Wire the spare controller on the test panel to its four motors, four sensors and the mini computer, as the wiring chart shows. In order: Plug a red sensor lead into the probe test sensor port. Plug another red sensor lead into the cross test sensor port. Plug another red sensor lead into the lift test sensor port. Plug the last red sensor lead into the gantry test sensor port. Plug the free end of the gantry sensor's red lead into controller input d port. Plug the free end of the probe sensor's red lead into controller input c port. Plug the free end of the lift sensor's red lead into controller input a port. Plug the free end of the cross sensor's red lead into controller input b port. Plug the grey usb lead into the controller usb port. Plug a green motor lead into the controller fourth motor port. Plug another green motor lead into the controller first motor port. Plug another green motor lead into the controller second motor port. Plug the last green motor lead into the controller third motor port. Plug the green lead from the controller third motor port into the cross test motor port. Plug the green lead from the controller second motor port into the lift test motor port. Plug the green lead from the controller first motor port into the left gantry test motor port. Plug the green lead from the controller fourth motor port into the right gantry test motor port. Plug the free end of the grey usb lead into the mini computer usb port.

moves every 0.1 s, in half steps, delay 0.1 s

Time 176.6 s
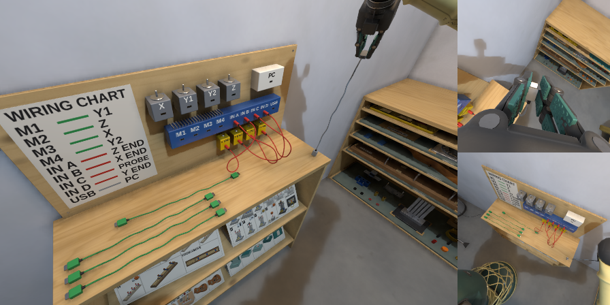C540 R606542425535582545579500439019e678542341

R447472459491498507500e483458506
R442480456491498507500e483454501
R442488456494498506500e483462501
R443492459495498504500e480464502
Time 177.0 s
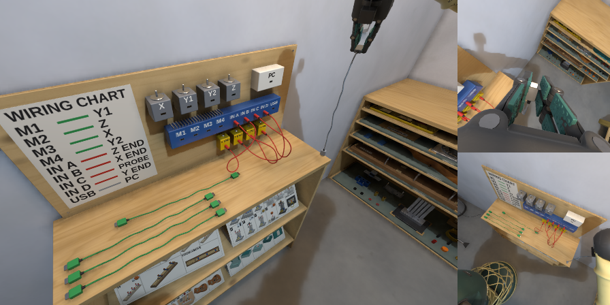C540 R595538417531586541580500440019e674534342

R442492461493500503500e477450500
R440494460493500503500e477442496
R434494458495498504500e476436493
R435496457495498504500e475440492
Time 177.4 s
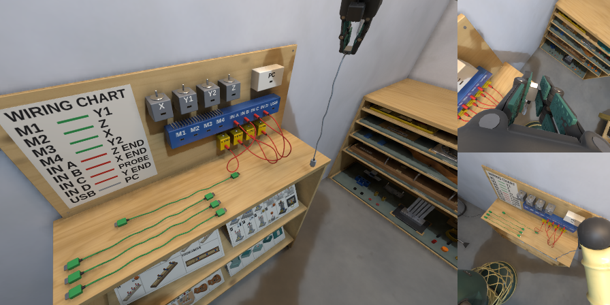C540 R582537409529588538580499440019e669521341

R438498459494500506500
R440498460494500506500
R440498460495498504500
R438500459495498504500
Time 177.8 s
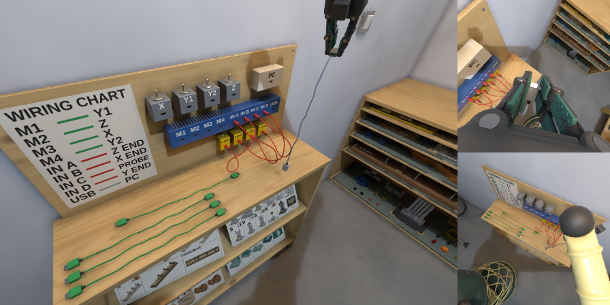C540 R568536400526590535581500441019e662513342

R439498457495500504500e465460500
R438498459495500504500e463448492
R438498459495500504500
R438500459496500502500
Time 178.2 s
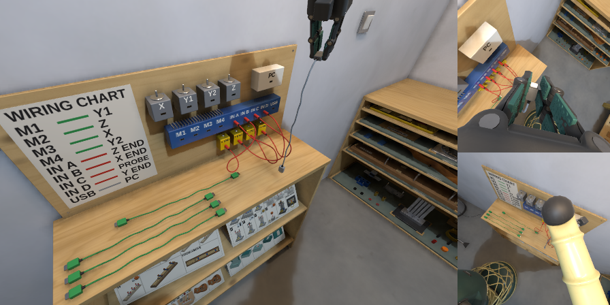C540 R555536391523592532581500441019e654503342

R439502462496500502500
R439502462495500504500
R440502460
R440504460496500502500
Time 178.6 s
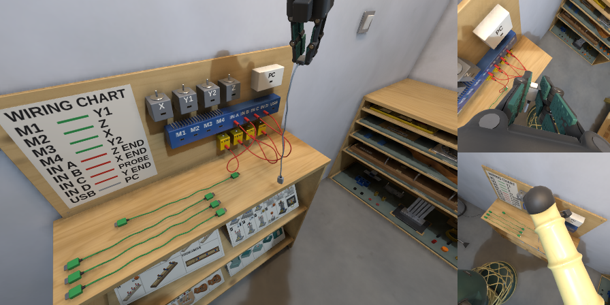C540 R540537382522593529581500441019e645497343

R442504461495500504500
R454504468e467490508
R468502479
R485502491
